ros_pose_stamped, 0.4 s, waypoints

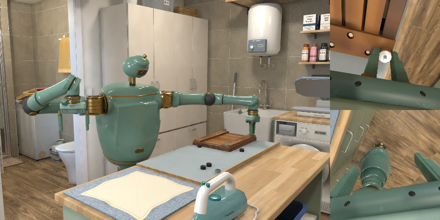R 267 -420 212, 0 0 -100, -50 -87 0, 110. L 401 721 62, 0 0 -100, -26 97 0, 22. Base. Camera 1646 -877 497, -81 58 -14, 58 81 0
right_pose: {position: {x: 0.2674, y: -0.4199, z: 0.2122}, orientation: {x: 0.966, y: -0.259, z: 0.000, w: 0.001}}
right_gripper: {position: 0.1100}
left_pose: {position: {x: 0.4012, y: 0.7208, z: 0.0617}, orientation: {x: 0.130, y: -0.992, z: -0.001, w: 0.001}}
left_gripper: {position: 0.0222}
base: {forward: 0.0000, left: 0.0000, turn_left: 0.000}

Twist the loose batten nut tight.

right_pose: {position: {x: 0.2674, y: -0.4202, z: 0.2121}, orientation: {x: 0.966, y: -0.259, z: 0.000, w: 0.000}}
left_pose: {position: {x: 0.4006, y: 0.7204, z: 0.0613}, orientation: {x: 0.127, y: -0.992, z: -0.001, w: 0.001}}
left_gripper: {position: 0.0332}
